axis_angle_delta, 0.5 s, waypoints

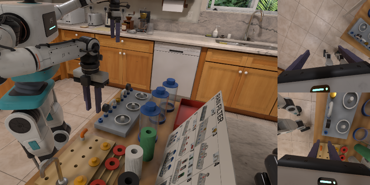R 351 -327 123, 0 1 -100, 87 -49 0, 36. L 460 252 295, 0 0 -100, 21 -98 0, 128. Base. Camera 422 -960 536, 16 87 -47, 99 -15 5

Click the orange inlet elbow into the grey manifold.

right position: -4.7 -6.8 -4.8; rotation: -0.08 0.15 0.98 1.3
left position: 0.0 0.0 0.0; rotation: 0.88 -0.47 -0.06 0.1
base: 0.0 0.0 0.0
